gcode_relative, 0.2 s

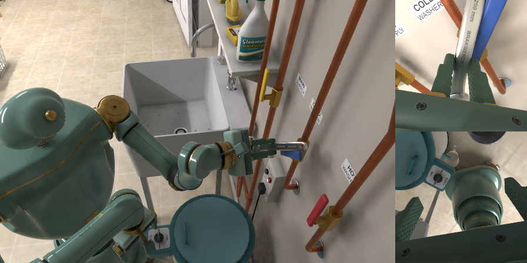R 411 17 352, 0 0 -100, 0 -100 0, 110. L 602 359 600, 52 83 -19, 54 -49 -69, 20. Camera 753 -139 1219, -41 52 -75, 79 61 -1

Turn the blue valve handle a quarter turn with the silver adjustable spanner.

T1 G91 G1 X0.0 Y0.1 Z0.0
T2 G91 G1 X6.6 Y-6.2 Z-3.1 A6.1 B4.8 C1.3 S0.0
